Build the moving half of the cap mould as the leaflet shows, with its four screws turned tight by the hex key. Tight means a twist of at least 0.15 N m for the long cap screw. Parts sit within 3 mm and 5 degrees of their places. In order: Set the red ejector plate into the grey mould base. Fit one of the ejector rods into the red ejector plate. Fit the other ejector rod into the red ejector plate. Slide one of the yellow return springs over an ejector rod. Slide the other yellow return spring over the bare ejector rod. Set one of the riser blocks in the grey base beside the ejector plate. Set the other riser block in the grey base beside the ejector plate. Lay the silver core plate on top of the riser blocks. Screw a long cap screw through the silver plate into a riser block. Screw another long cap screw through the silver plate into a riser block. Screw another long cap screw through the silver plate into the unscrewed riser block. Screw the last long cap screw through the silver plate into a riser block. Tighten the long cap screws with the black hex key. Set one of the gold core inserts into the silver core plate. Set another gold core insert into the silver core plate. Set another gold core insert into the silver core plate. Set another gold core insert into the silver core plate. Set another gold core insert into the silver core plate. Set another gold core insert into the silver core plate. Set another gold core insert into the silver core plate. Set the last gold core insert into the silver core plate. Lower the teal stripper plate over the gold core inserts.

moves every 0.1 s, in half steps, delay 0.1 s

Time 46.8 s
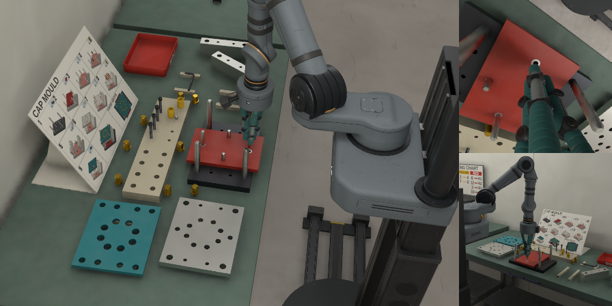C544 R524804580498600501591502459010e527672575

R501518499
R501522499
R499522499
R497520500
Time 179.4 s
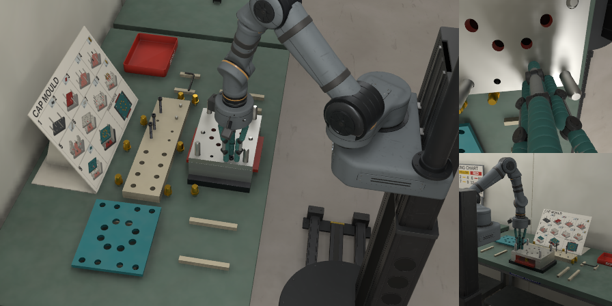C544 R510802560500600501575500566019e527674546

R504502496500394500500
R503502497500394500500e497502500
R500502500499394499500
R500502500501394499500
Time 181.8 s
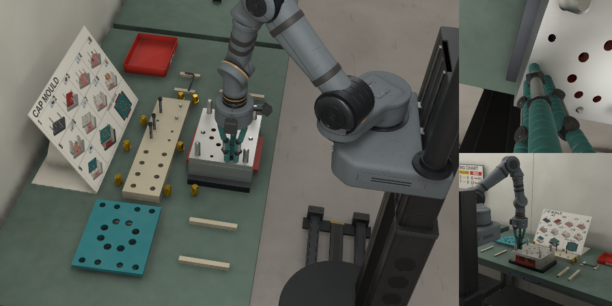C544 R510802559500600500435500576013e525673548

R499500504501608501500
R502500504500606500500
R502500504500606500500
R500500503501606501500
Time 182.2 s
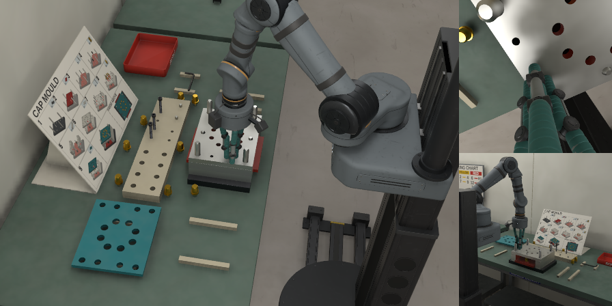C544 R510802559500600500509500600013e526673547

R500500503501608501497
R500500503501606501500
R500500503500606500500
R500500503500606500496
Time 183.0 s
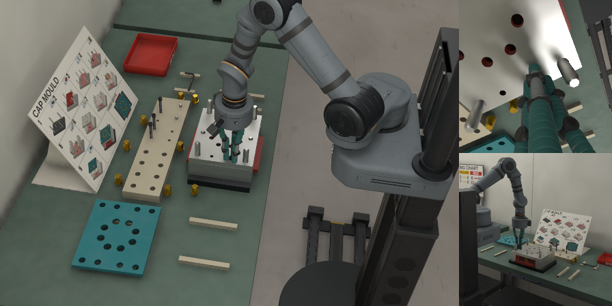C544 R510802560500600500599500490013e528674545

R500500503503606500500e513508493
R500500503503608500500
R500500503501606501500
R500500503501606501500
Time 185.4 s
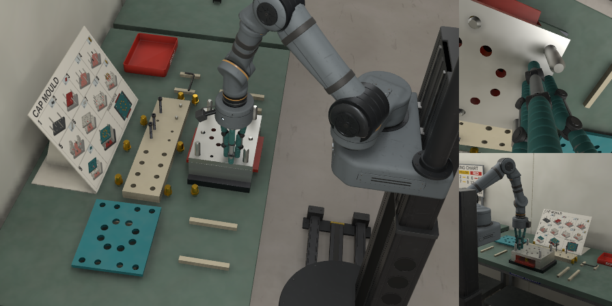C544 R510802560500600500590501457019e529675545

R498502496501400499500
R500502500500402497500e499500499
R503502503499402499500
R503502500499404499500
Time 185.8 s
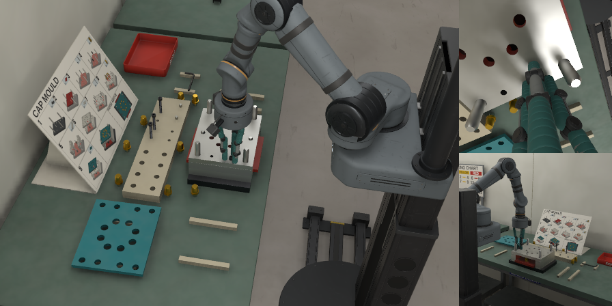C544 R510802560500600501598500520019e529674545

R500502497500424500500
R500502497500452500492
R503502497500492500500
R501502499500528500500
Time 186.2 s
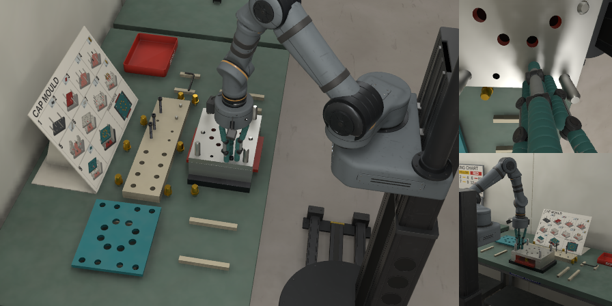C544 R510802560500600501579500561014e528674546

R501500501500562500500
R500500503500588500500
R500500503500600500500
R500500503501602501500
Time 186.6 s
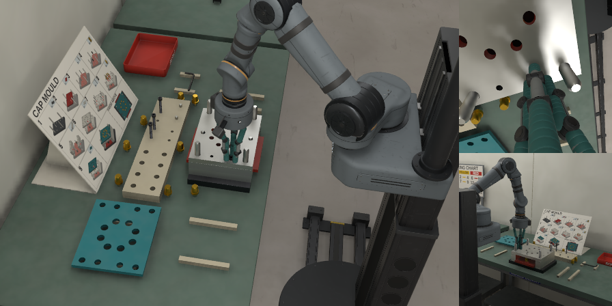C544 R510802560500600500600500509013e528674545

R500500503503602500500
R500500503501602499500
R500500503500600500500e511506497
R500500503501600501500
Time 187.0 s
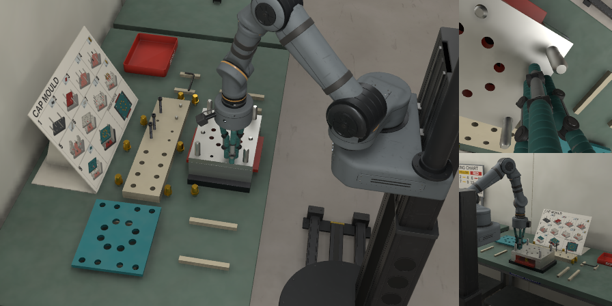C544 R510802560500600500579500438013e530675544

R500500503501600501500
R500500503503600500500
R500500503501600499500
R501500501500596500500
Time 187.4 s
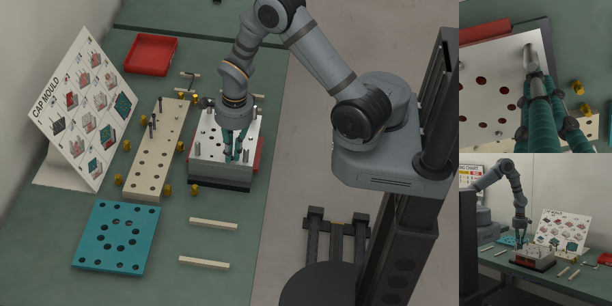C544 R510802560500600500516500401013e530675544

R500500503501576501500
R500500503503550500509
R500500503501526499500
hold
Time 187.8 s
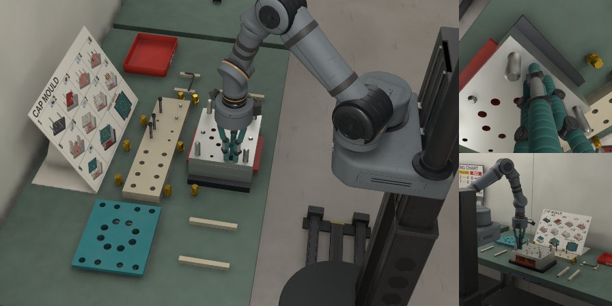C544 R510802560500600501476501403018e531676543

hold
R500502500
hold
hold
R500488500
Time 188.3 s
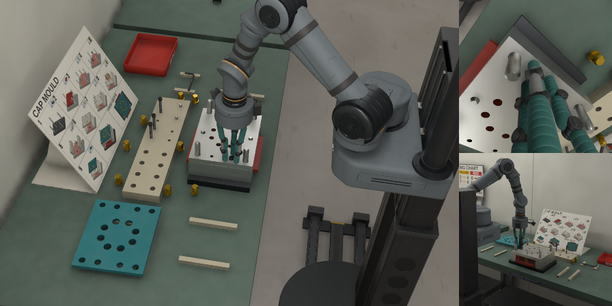C544 R510802560500600501475501403022e531675543

R500470500
R500440500
R496414502500496500500
R483402509500478500500
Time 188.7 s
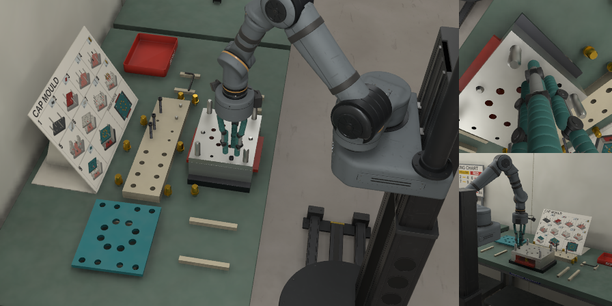C544 R510790560500600501476501403022e536667540

R469408518499460499505
R451438528499440499500e496488499
R440472534499424499500
R436496536499418499500
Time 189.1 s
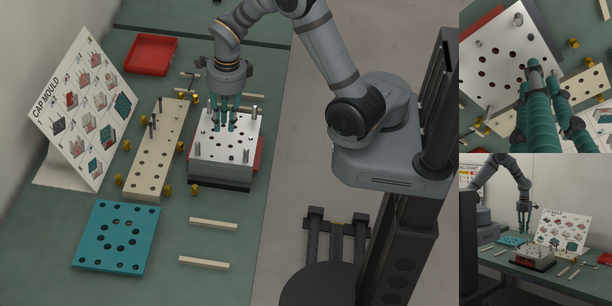C544 R501776565500600501517501402027e536663539

R435504537499416501500
R436508539499416501500
R436508539499418501500
R436508536499418501500
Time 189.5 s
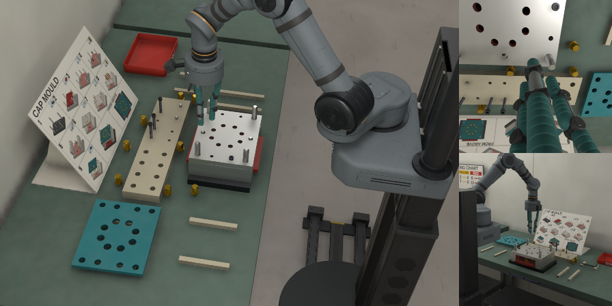C544 R487777574501600500572500430027e525668547

R436508536499418501500
R436508539500418503500
R437508537500418503500
R437506537500418503500
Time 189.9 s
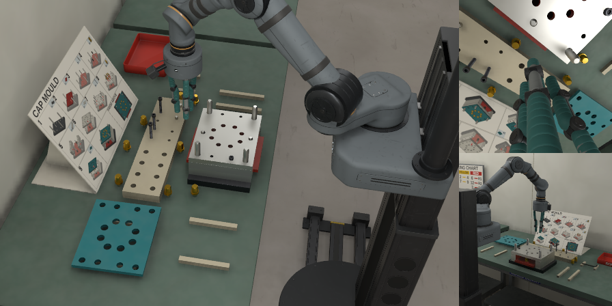C544 R474779582501600500599499484027e515674555

R436506536499416501500
R437508537499418501500
R437512537500418503500
R439520536499422504500
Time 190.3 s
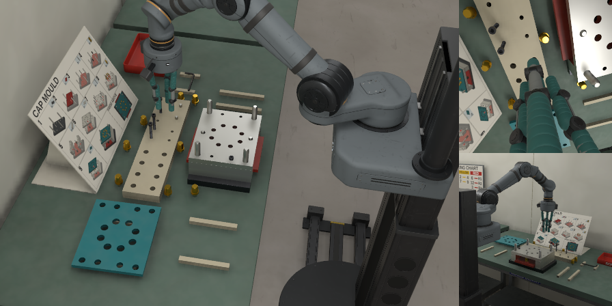C544 R460780590501600500590499544027e505681563

R444534533499428501500
R460554525499448501500
R475568515500468503500
R489558506500484503500
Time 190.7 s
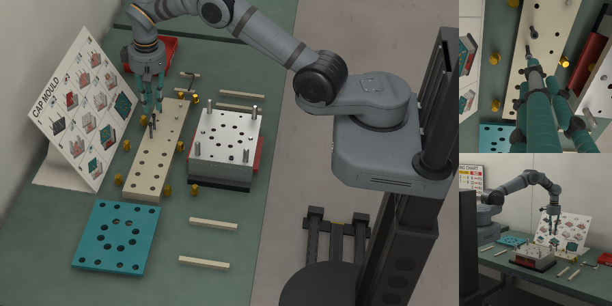C544 R451791596501600500565499576027e498693571

R497538500
R499518499
hold
hold
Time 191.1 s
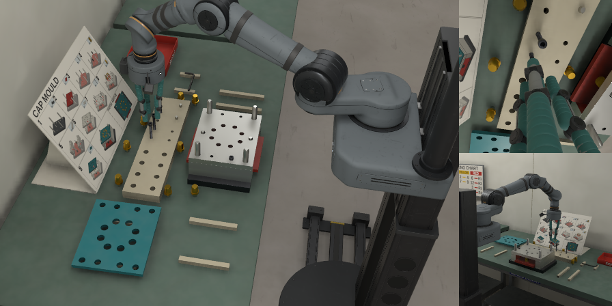C544 R451796596501600500563500578027e497696571

R500500500
R500502500
R499510501
R499518501501502501500
R499530501e497522497
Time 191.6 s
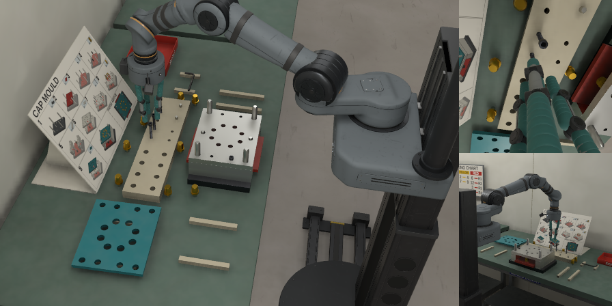C544 R451797596500600500563500578027e496697571

R500538500e496528499
R500534500e494526500
R499524501499500501483
hold
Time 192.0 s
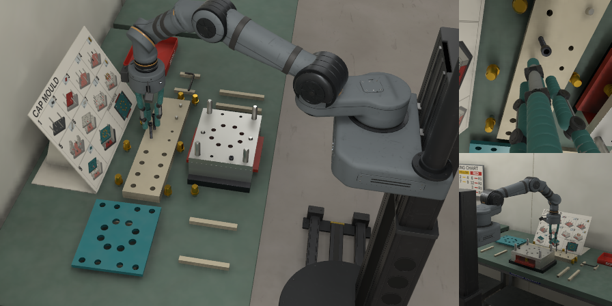C544 R450804596500600500564500577027e496702572

R501504501
hold
hold
hold
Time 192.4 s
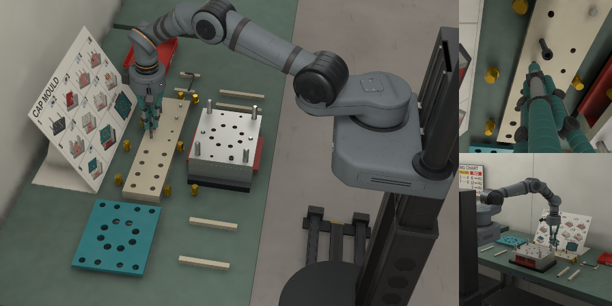C544 R451805596499600500564501577013e496703572

R500498500500500500496
R500486500
R500468500
R500444500
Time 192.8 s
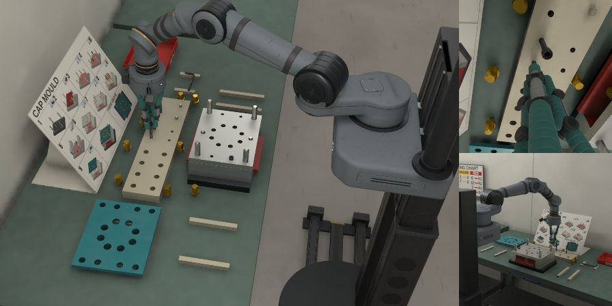C544 R450803596499600500564501577012e496700571

R501426499501498499500
R507414496501490499500
R512412490499478499500
R528422479499456499500
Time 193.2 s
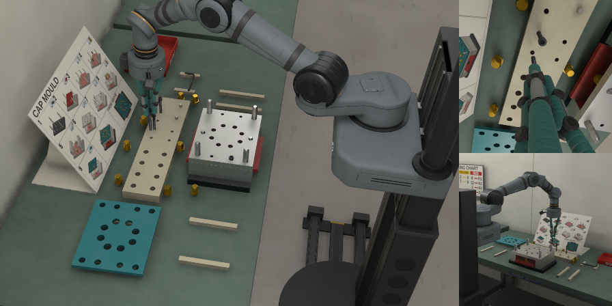C544 R451787596499600501560500580012e500688569

R542440470499436499500
R550462465500424497500
R550478462500418497500
R551486463500416497500
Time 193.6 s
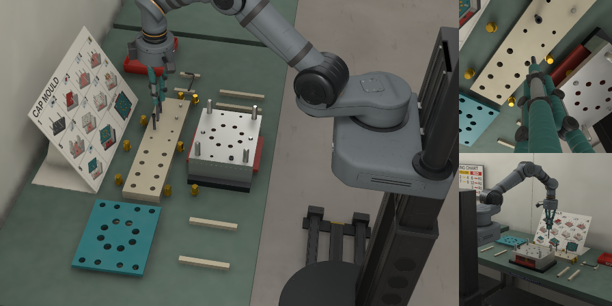C544 R460776589499600500516500599012e508674563

R551488463500416497500
R551486463499418499500
R551486463499418499500
R551486463500418497500
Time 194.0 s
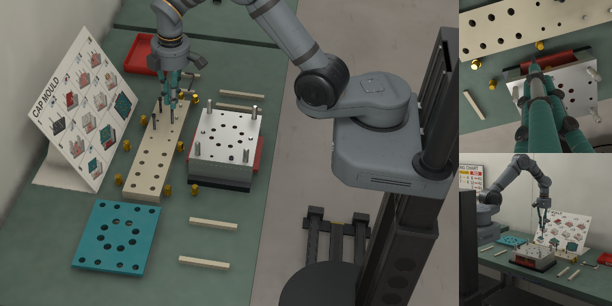C544 R471773581499600500455499589012e515665558

R551486463501418499500e534470469
R550486462500418497500
R550486462500418497500
R550486465499418499500
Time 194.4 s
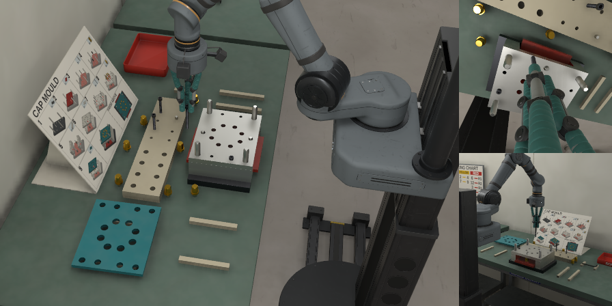C544 R482770572499600501411499546012e524658552

R550488465499418499500
R550498465500420497500
R546512466501426499500
R533538474499444499500
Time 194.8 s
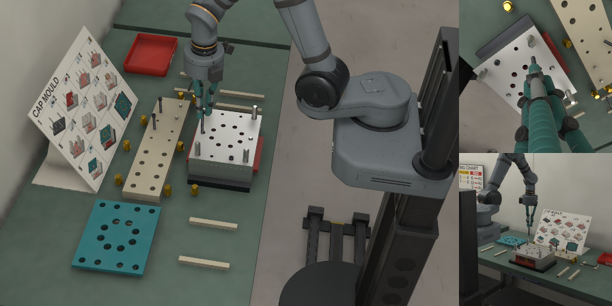C544 R492769565499600500401499488012e531653548

R521560484499464499500
R510558495499482499500
R504540498
R501518499
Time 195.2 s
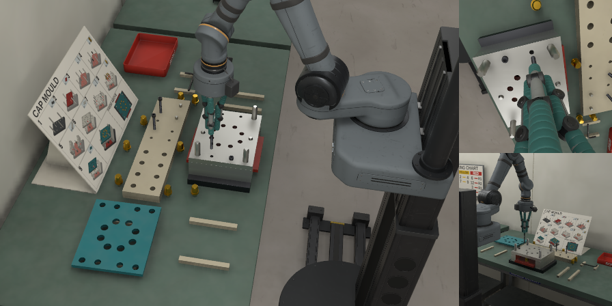C544 R496780562499600500406499465012e525656550

hold
hold
hold
R499510501503500500500
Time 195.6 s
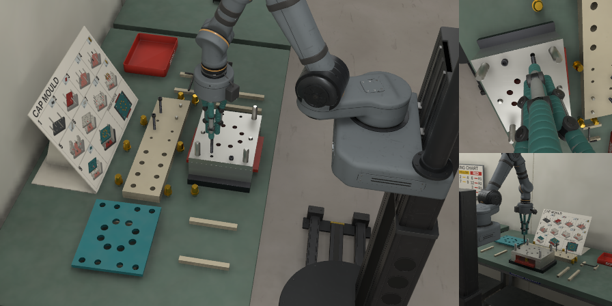C544 R496781562499600500406499465012e524657550

R500518503504500498500
R501520501
R499522501
R501528501
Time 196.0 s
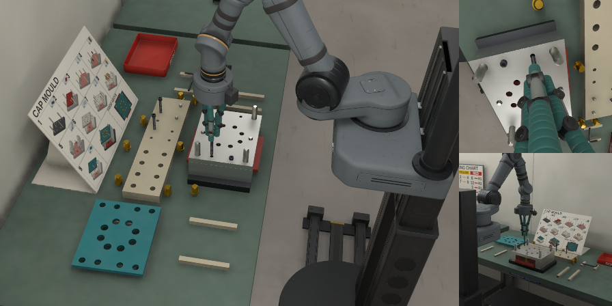C544 R496785562500600501406501465012e520659551

R501536501
R500546500
R500554500500498500500
R500548500
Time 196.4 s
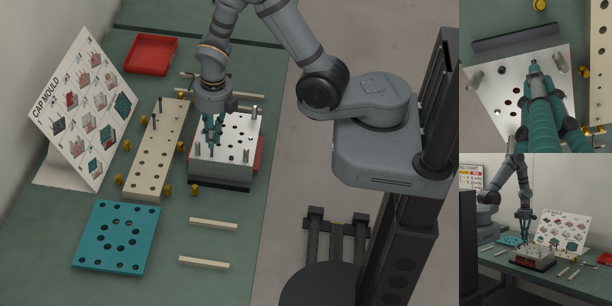C544 R496793562500600501406501465012e513666554

R500538500
R500524500
R500516500
hold
